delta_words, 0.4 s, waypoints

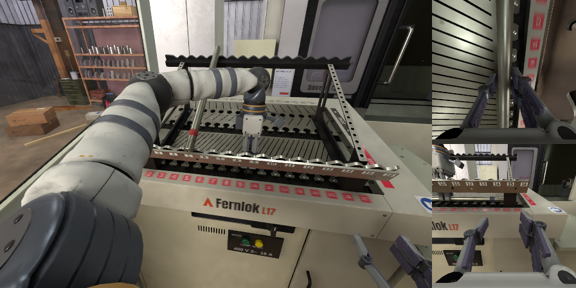R 310 332 210, 18 0 98, 98 0 -18, 62. L 101 306 471, -2 99 -10, -17 -10 -98, 27. Camera 1232, 0 47 88, 100 0 0

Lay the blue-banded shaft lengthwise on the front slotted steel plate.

R away 1 tipaway 0 L right 0 tipaway 0 open 4
